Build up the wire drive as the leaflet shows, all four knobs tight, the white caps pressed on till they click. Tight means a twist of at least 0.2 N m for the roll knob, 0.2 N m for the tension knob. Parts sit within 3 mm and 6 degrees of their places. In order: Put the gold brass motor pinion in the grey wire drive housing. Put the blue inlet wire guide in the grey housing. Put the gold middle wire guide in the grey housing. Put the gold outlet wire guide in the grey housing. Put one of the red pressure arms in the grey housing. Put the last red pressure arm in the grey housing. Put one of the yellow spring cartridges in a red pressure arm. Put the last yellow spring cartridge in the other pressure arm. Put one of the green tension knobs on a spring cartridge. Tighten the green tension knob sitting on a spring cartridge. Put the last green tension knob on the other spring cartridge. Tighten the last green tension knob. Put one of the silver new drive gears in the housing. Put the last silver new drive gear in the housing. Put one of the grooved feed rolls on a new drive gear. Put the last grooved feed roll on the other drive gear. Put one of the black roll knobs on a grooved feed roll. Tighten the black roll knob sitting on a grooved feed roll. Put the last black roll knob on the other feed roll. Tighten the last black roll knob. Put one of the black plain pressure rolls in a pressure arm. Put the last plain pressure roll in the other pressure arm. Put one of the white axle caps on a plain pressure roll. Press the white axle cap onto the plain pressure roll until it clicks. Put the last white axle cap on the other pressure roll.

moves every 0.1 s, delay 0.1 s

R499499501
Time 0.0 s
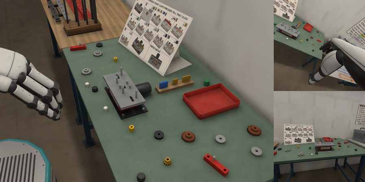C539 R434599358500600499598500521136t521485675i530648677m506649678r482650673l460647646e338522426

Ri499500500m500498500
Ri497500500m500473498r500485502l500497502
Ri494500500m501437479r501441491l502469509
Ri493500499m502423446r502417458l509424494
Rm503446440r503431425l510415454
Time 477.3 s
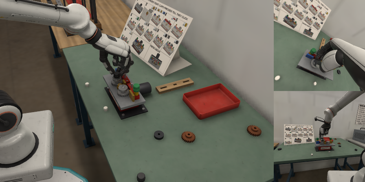C539 R481655474500600500596500528010t530554675i533582677m509587679r485560580l469559573e380555391

R501504495498536500500
R501504495498539500500
R501504495498542500500
R500504495498542501500t494506498m500494497
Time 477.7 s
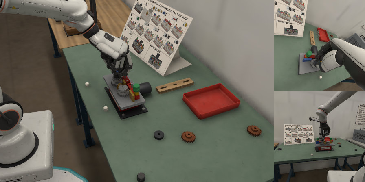C539 R481654474500600501597500476010t530553675i533582677m509587679r485560580l469559573e388554398

R499505495498542502500
R498505496498542502500
R498504496498542502500
R498504496498543502500
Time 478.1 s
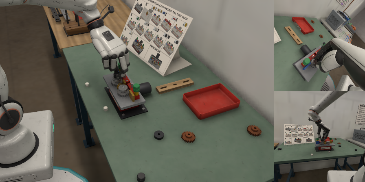C539 R482654473500600501564501423010t530553675i533582677m509587678r485560580l469559573e399556414

R497504497498542502500
R497504497499542502500
R497504497499542502500
R497504498499543502500
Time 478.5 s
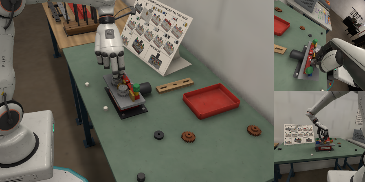C539 R482655472500600501506501400010t530553675i533582677m509587678r485560580l469559573e411561427

R496504498500543502500
R496504498500542502500
R496504499500542502500t495507498m499495498
R496504500501542502500
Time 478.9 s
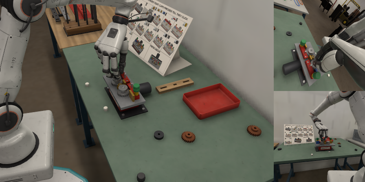C539 R481655472500600501446501416010t530552675i533582677m509587678r485560580l469559573e422566432

R496504500501541501500
R497503500501539501500
R497503501501535502500
R497503501502529502500
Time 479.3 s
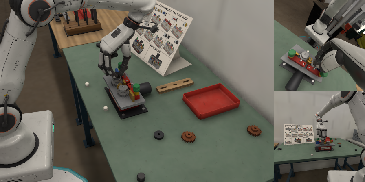C539 R481655471501600500407501463010t530553674i533582677m508587678r485560580l469559573e429568429

R498503501502522501500
R498503502502512500500
R498503502t496507499i499498499
hold
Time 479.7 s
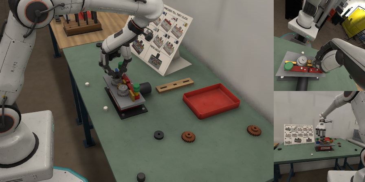C539 R480655472501600500400501496010t530553674i533582677m508587678r485560580l469559573e429567425

hold
Rt497505498i500498499m500497499
Rt499501500i500499500m500499500
Rt499499500i500501500m500501500
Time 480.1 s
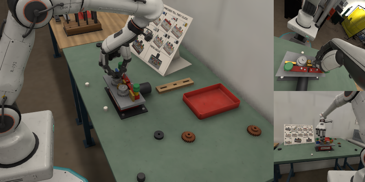C539 R480655472501600501400501496010t531553675i533583677m508587678r485560580l469559573e429567425

Rt499498500m500501500
Rt498497500i500502500m500502500
Rt498497500i500502500m500503500
Rt498498500i500503500
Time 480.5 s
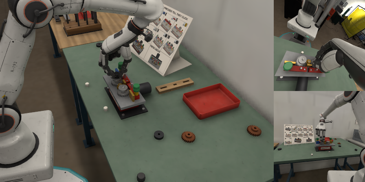C539 R480655472501600501400501496015t533550675i533585677m508589678r485560580l469559573e429567425

Rt498499500
R499499500500499500500t498499500
R499496500500495500500t497500500
R498494500500490500500i500499500
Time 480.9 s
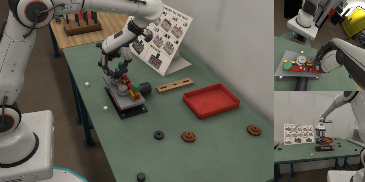C539 R480656472500600501400500495021t532547675i533587677m508591678r485560580l469559573e429567426

R499494499500485500500
R499494498500481500500t499502499
R499496498500474500500
R499499499499467500500t498499500i500502500r500499502l500499502
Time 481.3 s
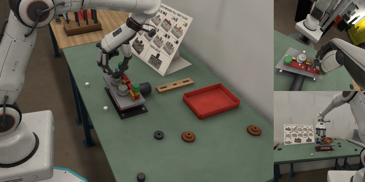C539 R480653472500600502403500474020t529548675i533587677m508591678r485560580l469559573e429567428

R500500500499459500500t496496502i500503501r500499505l501496504
R500500500499454500500t494495502i500503501r501496507l501497507
R499499499499451499500t495496501i500502500r500498508l501499504
R499499499499451499500i500501500r500500506l501500503
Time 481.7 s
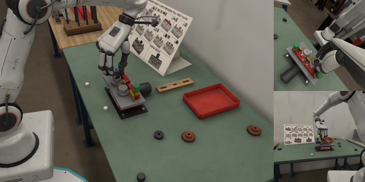C539 R480653472498600502435501424024t525545676i533589678m508591678r486558585l469556577e424567432

R499499499499452499500t498498500i500501500r500501505l500500502
R499499499499451499500r500500503l500500502
R499498499499452499500r500500503l500500502
R499498499500451499500r500500502l500500502
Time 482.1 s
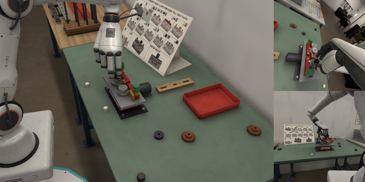C539 R481654472498600501503501400027t522542676i533591678m508591678r486558592l469556581e412561428

R499498499500452499500l500500503
R499498499500451499500
R499498499501451499500l501500502
R499499499501451499500
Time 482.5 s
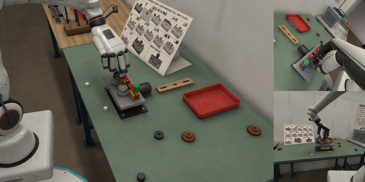C539 R481654472498600498570500429028t522542676i533591678m508591678r486558594l469556584e399555413

R499499498501452499500
R499498498502454499500
R499497499502461499500
R500498499502468499500
